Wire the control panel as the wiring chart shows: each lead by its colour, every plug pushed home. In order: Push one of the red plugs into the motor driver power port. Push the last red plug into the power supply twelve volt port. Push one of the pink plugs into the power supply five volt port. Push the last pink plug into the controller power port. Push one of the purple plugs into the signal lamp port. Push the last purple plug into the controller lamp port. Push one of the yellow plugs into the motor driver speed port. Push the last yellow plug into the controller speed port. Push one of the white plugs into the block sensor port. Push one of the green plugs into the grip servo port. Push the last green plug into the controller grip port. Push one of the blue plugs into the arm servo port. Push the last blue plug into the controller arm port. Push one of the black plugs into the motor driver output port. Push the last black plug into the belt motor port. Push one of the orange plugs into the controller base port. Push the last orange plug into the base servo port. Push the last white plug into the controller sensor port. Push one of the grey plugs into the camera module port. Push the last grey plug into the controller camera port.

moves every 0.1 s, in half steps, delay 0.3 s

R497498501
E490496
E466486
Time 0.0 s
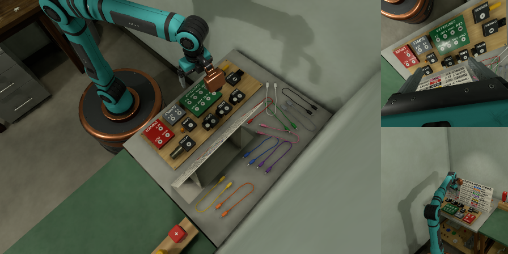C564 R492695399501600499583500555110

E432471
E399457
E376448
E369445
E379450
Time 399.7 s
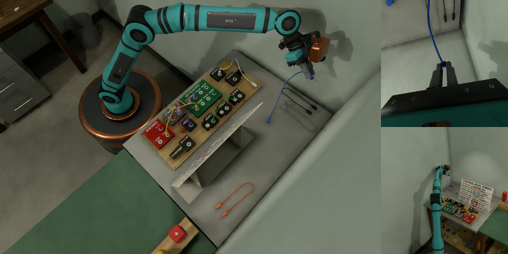C564 R604696398552568448571500570011

R469528507491486531500
R467526508490484533500
R465526508490484535500
R463526509490484536500
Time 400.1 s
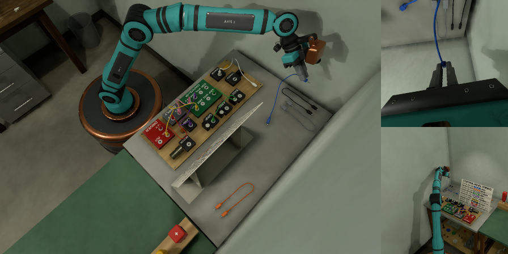C564 R600701399547571448567510573011

R460526510492484536500
R456524510493482536500
R455520511496482535500
R454518512496482534500
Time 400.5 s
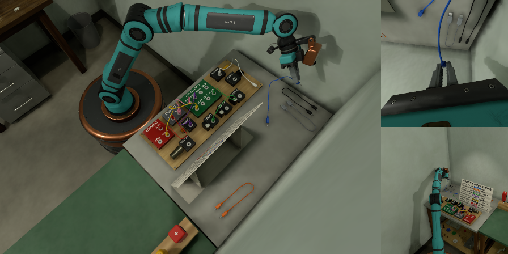C564 R595707401537576447555528578011

R454520511497482535500
R453522512496482537500
R453520511499482537500
R454520512498482536500
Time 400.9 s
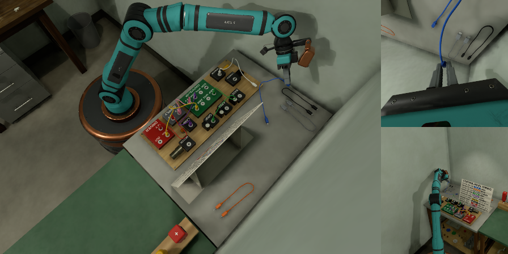C564 R586712403524582447536543583011

R451518512500482535500
R451518511500482535500
R451516510502480534500
R450516508504480536500
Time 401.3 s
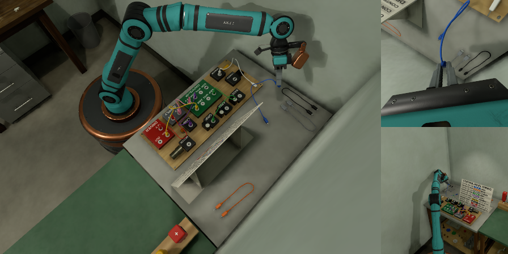C564 R578717405511585448515551585011

R448516509503482536500
R445514507505482535500
R446514508505482533500
R445512507507480534500
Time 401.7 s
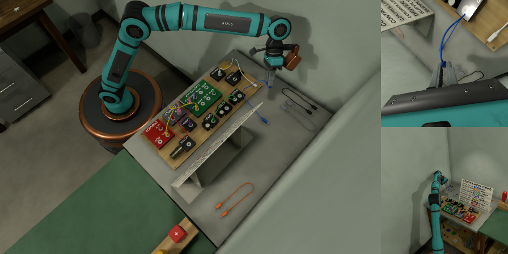C564 R571720406500586449496551586011

R446514508507480535500
R445514507510482535500
R447514505510482534500
R449514501511482534500
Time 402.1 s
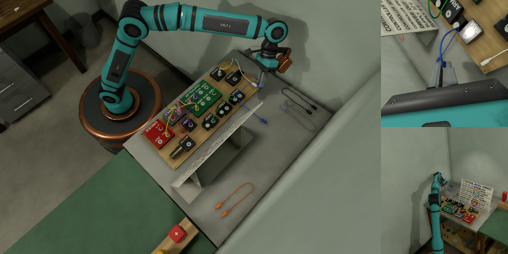C564 R560724408486586451472544585011

R450516497511482535500
R450516495512482535500
R453516492513482532500
R455516491513484531500
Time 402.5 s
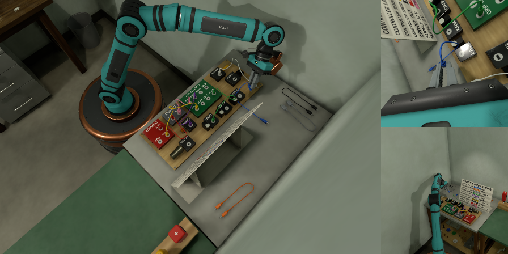C564 R552726408475585453455533583011

R456516490511486528500
R459516488510488523500
R460512485509490518500
R465508483505494512500
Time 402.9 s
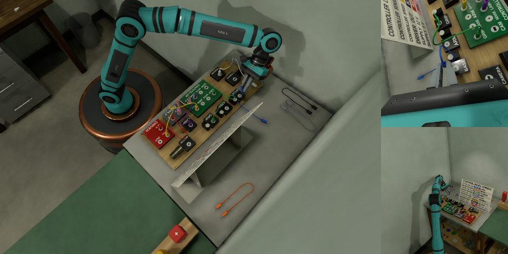C564 R543730407461581456439513578011

R471506482
R474504481
R475502480
R475500480
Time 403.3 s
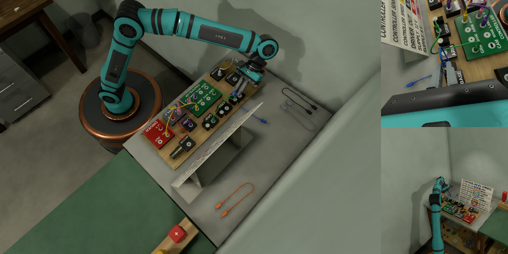C564 R536733404454578458433501574011

R478502480
R481502482
R484506485
R484506488
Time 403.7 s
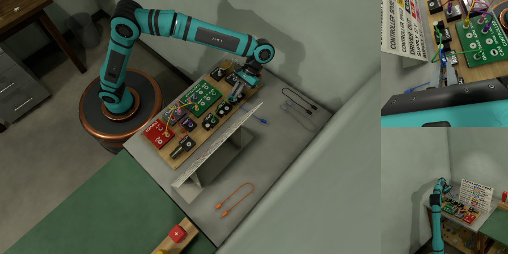C564 R531734401453578458433500574011

R485508489
R485506489
R488506492
R490504493
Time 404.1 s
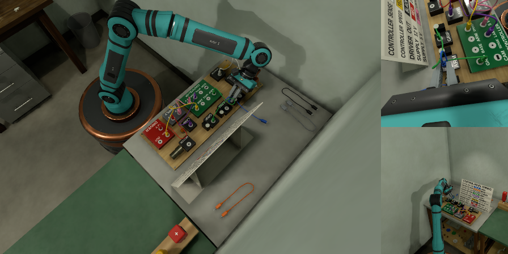C564 R529736397453578458433500574011

R493502496
R494500497
hold
hold
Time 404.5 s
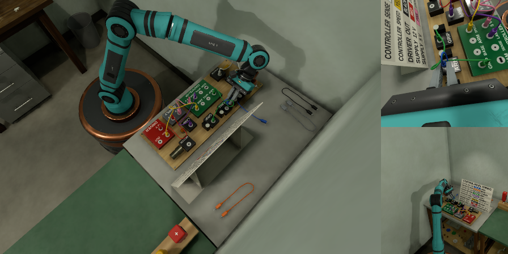C564 R527738396453578458433500574011

hold
R497502500500498500500
R497506500
R497508500499498501500
R499508499
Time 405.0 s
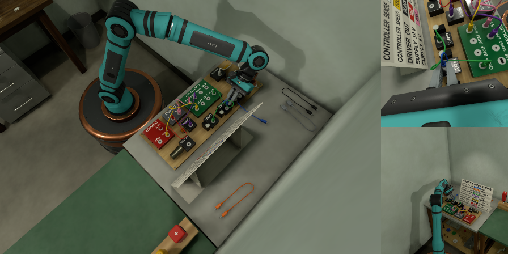C564 R526738396453578458433500574011

R497508500500500503500
R497508500500500503500
R497506500
R497504500
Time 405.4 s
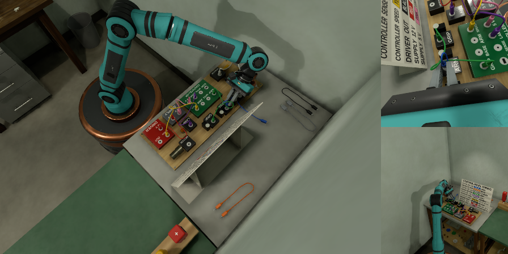C564 R526740395453577457432500573011

R497502500
R497504500
R499504501
R499504501
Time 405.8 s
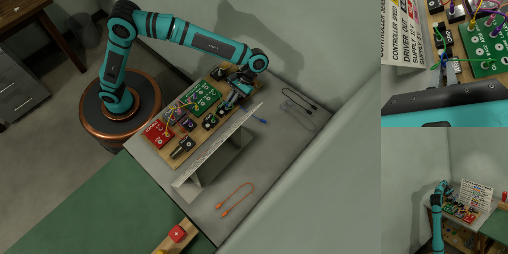C564 R526742395452576457432499573011

hold
hold
hold
hold
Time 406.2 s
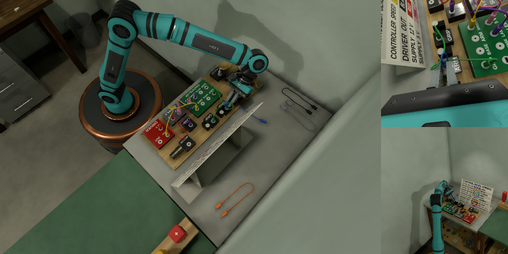C564 R526743395452576457432499573011

hold
hold
hold
R497500500
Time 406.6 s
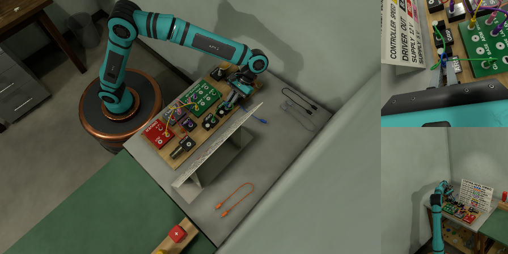C564 R526743395452576457432499573011

R499502499
R497504500
R497506500
R497506500
R497504500
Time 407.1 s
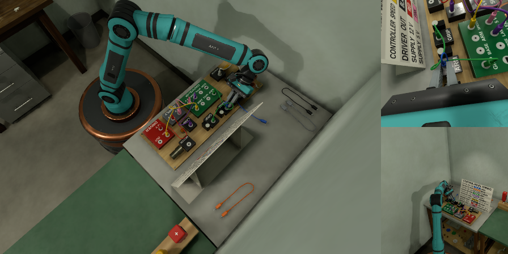C564 R526743395452576457432499573011

R496504499
R496506499
R496506499
R497508500
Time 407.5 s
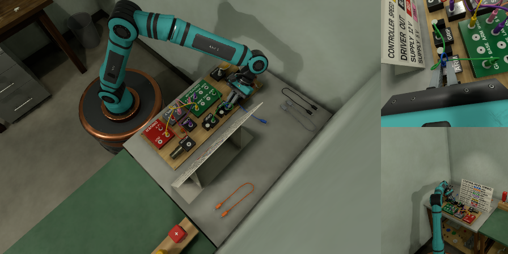C564 R526744395452576457432499573011

R497510500
R497510500
R496510499
R496508499
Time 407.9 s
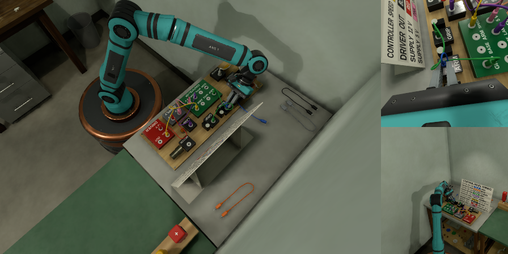C564 R526744395452576456432499573011

hold
hold
hold
hold
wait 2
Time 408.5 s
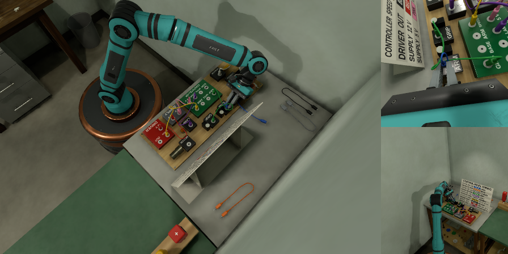C564 R526745395452576456432499573011

hold
R496504499
R497502500
R497500500
R497498500
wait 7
R497496500
R497494500
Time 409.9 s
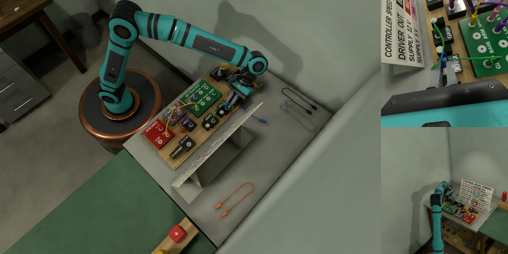C564 R526745395452576457432499573011

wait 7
R497496500
R497498500497500500514
R497498500497500500509
hold
hold
hold
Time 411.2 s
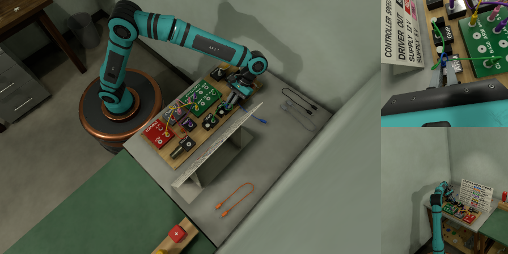C564 R526745395453577457432499573014

hold
R500492503
R502486504
R504476507
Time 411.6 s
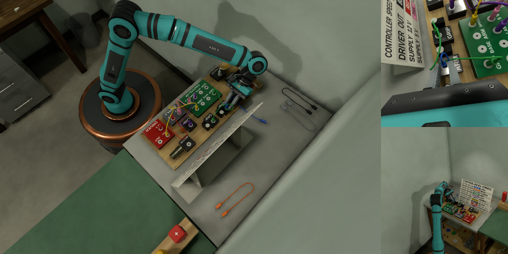C564 R526745395452576456432500573020

R507468510
R509460511
R510458512
R510458512
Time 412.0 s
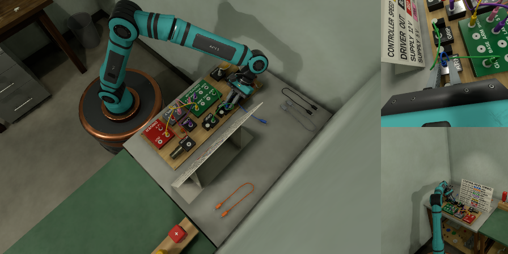C564 R527744396452576456432500573020

R509462511
R507468510
R503476506
hold
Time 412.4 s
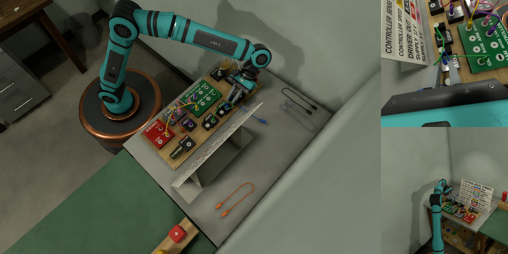C564 R529737398452576456432500573020

hold
hold
R500494500
R501492501
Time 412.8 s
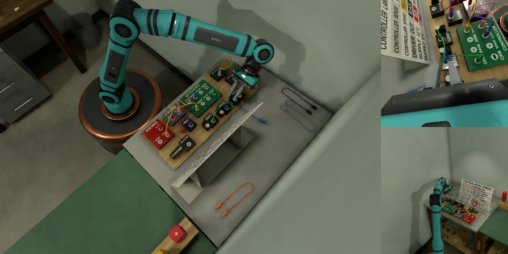C564 R531733399452576456432500573020

R506488503501500499500
R510484504500502497500
R514478505500504494500
R517476505498506487500
R522472506499510480500
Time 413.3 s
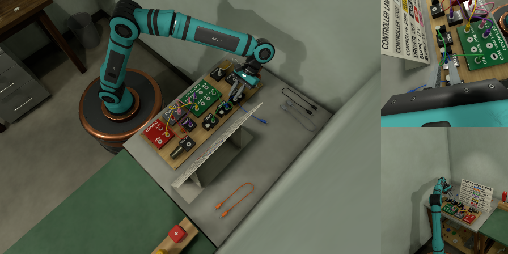C564 R531732399452576456432500573020

R523472507497514473500
R527474505498516469500
R529478503497518466500
R530484498498520466500
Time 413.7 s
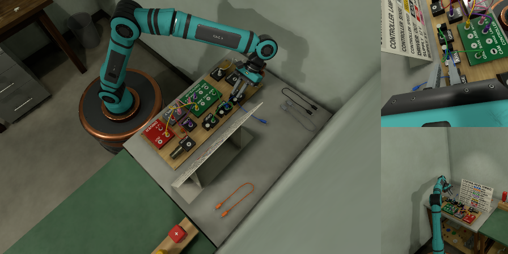C564 R535728400456579457435505576020

R532490496498522464504
R535494490500522464500
R538496487500522465497
R540500485501522464500
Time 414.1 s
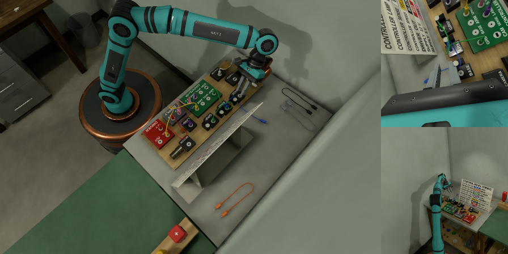C564 R540725401468586460446518582020

R539502483501524465500
R539504484502524464500
R540504482504524465500
R540504484503524466500
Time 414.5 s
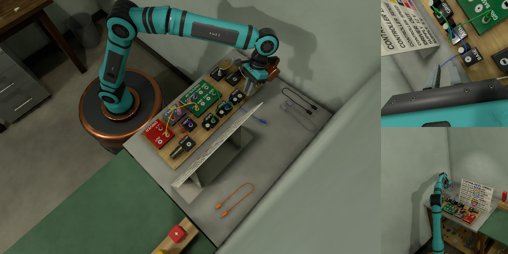C564 R546724399480591464461527588021

R539504482505524466504
R535506481505524466500
R530508479505526468497
R525512479506526468500
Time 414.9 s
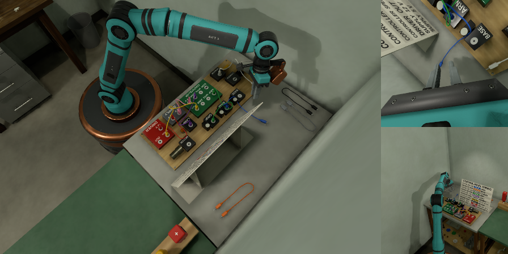C564 R555726395497594467485532594021

R522516478508526468500
R516520477508526467500
R515522476508526469500
R512524475508526468500
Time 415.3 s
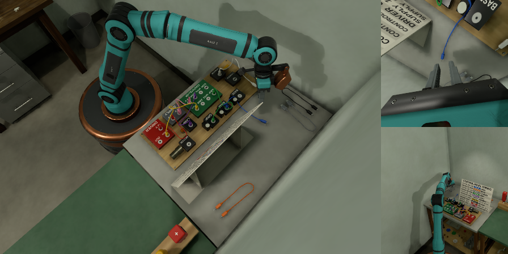C564 R561728392509595470504530595022

R513522476511526469500
R512522476511526467500
R510522475511524471500
R510524477508522473500
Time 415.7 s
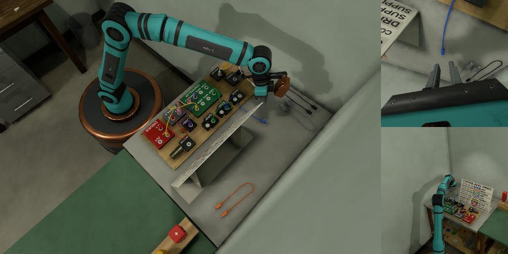C564 R565733387524593472528521594022

R510524478507520477500
R509522482506516481500
R506520485506512485500
R504518491
